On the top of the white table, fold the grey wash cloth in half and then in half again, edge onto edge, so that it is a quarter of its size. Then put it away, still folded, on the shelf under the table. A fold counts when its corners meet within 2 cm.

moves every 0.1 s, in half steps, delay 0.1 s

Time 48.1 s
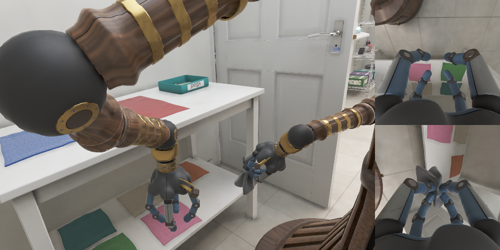C521 R553643473454573550517452586019t500481676i517502675m502519675r483498676e682571470 L477634402500600500495500400054t500537679i537500679m500463679r463500679e464509314

hold
R500500500
hold
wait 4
R499544506
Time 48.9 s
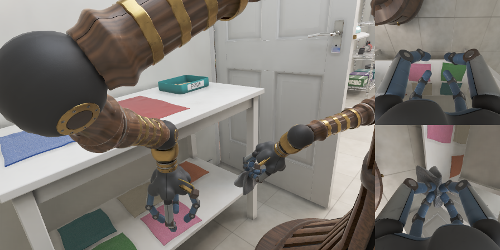C521 R553643473454573550517452586019t500481676i517502675m502519675r483498676e682571470 L477634402500600500495500400054t500537679i537500679m500463679r463500679e464509315

R493588513e479510492
R488600519e469512491
R482596524498500502500e464514488
R470582541e456516487
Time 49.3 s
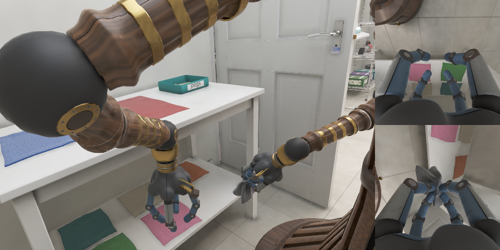C521 R551661477454573551517452586019t500481676i517502675m502519675r483498676e676574468 L477634402500600500495500400054t500537679i537500679m500463679r463500679e464509315

R456566555e448518485
R445546564e444518482
R437532571e440516482
R436520575e436514481
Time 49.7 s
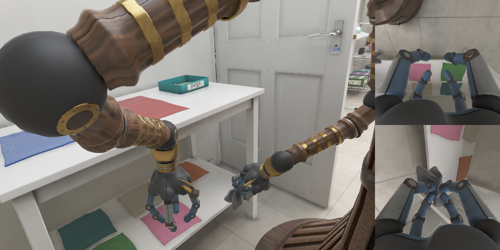C521 R542673487454573551518452586019t500481676i517502675m502519675r483498676e667577465 L477634402500600500495500400054t500537679i537500679m500463679r463500679e464509315

R434514576e433514479
R434510577
R434510576
R434510576
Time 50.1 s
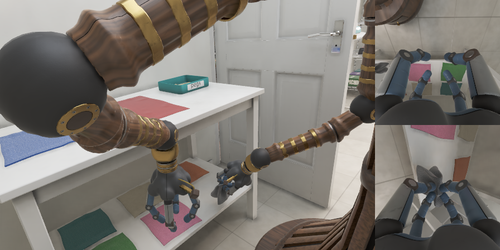C521 R525678506454573550518452586019t500481676i517502675m502519675r483498676e647580458 L477634402500600500495500400054t500537679i537500679m500463679r463500679e464509314

R432510576
R434510577
R436510575
R443520564
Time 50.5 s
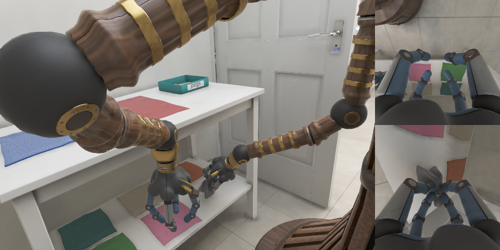C521 R509681523454573550517452586019t500481676i517502675m502519675r483498676e623579453 L477634402500600500495500400054t500537679i537500679m500463679r463500679e464509314

R457528549
R486538518
R513546487
R527548469 L502498500
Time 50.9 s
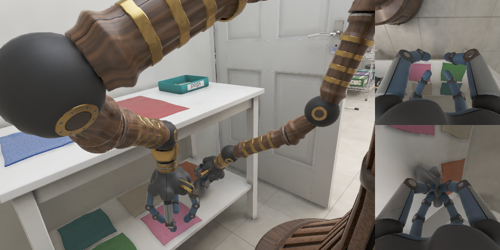C521 R503689531454573550518452586019t500481676i517502675m502519675r483498676e608576454 L476635402500600500495500400054t500537679i537500679m500463679r463500679e464509314

R531544467
R533544466498500498500
R532542464496500496500e493498493
R534536462489502491500e499498490
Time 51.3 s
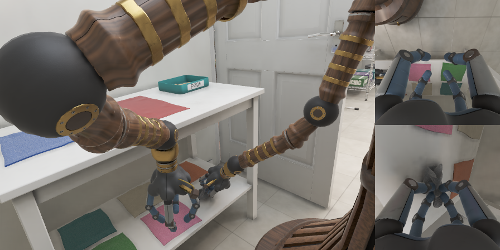C521 R508698524454574550517453586019t500481676i517502675m502519675r483498676e609576453 L477634402500600500495500400054t500537679i537500679m500463679r463500679e464509314

R534530462484502486500e506502495
R531524469482500484500t500505498e504502500
R523520473484498486500e498500502
R512510485489500491500r508503496
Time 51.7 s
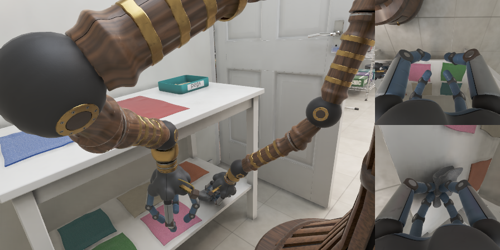C521 R516705516461582543514460590018t500481676i517501675m502519675r483497676e610576451 L477635402500600500495500400054t500537679i537500679m500463679r463500679e464509315

R506504495m498492497
Rr509503496
hold
hold
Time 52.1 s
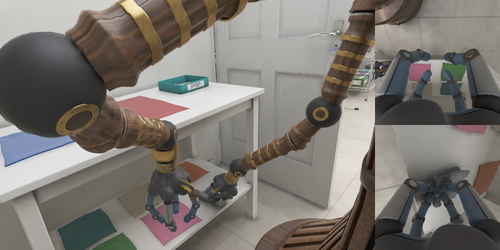C521 R517707514465585539513463592018t500481676i517502675m502519675r483497676e610576452 L476635402500600500495500400054t500537679i537500679m500463679r463500679e464509315

R504500500495500494500t500502499i497498499m498496498r504503497
R504498500489500489500t500497501i504498502m498503501r497503500
R504498498487500489500t500489502i513498504m498511503r487503502
R504500498489500491500t500493502i509498504m498508503r491503502
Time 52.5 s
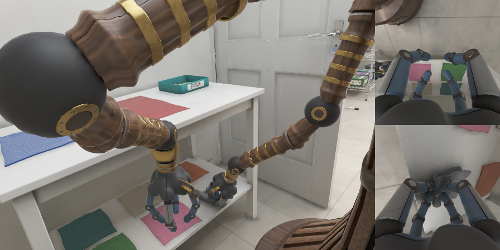C521 R518707514469588535511467594023t500478677i519502676m501521676r480498677e609576452 L477635402500600500495500400054t500537679i537500679m500463679r463500679e464509315

R502498498491500491500t500489501i515498503m499513502r487502502
R502498498491500493500t500492502i510499502m499509502r494501501
R504498498491500493500t500486501i516499501m499514501r492500500
R506500497493500493500t500490501i510499501m499509501r496500500
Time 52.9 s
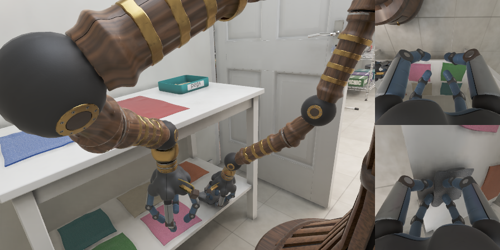C521 R518707513474592528509473596043t500469678i532500679m500532679r469500679e606575453 L477635402500600500495500400054t500537679i537500679m500463679r463500679e464509315

R504500498493500495500t500485501i514499500m499513500r492500500
R504496498495500494500t500488502i509499501r495500501
R506478497t500483502i513499500m499514500r491500501
R508458497t500485501i511500500m499512500r492500500
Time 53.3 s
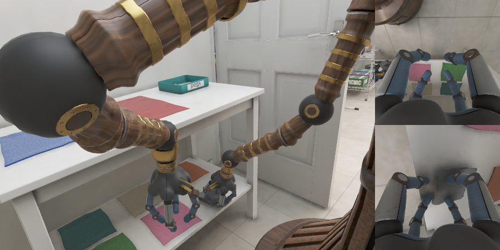C521 R519706512478595524508477597069t500456679i545499679m500544679r462500679e605574454 L476635402500600500495500400054t500537679i537500679m500463679r463500679e464509315

R515444494500500502500t500497500i503500500m500502500
R527440489502500504500t500505500i496501500m501496500
R544442483504500504500t500508500i493501500
R554444480505500506500m501496500
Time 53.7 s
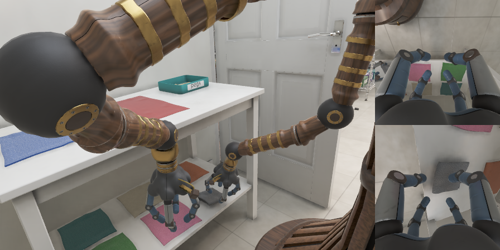C521 R524694510477594525508476597078t500451679i549500679m500549679r455500679e620579452 L477635402500600500495500400054t500537679i537500679m500463679r463500679e464509314

R560444477507500507500m500498500
R568442475507500507500e625498537
R575438470507500507500
R579436467507500507500
